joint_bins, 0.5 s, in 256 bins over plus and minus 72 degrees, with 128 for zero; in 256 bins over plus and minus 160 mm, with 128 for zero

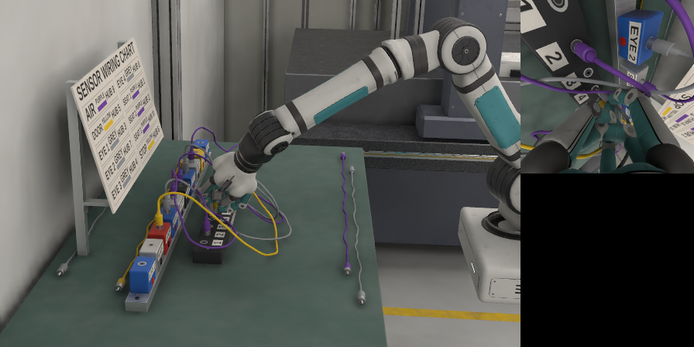R joints -17 25 94 -46 45 115, 725 71 73, 52 -37 -77, 20 -82 54, 23, tips 0 23 109, 11 1 144, -16 -18 82, -4 11 145, -23 -7 146. Torso joints 510. Base. Camera 475 1664 738, 9 -93 -35, -100 -10 2

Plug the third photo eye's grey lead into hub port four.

128 126 127 129 130 126 30 128 128 128 128 128 128 128 128 128 128 128 128 128 128 128 128 128 128 128
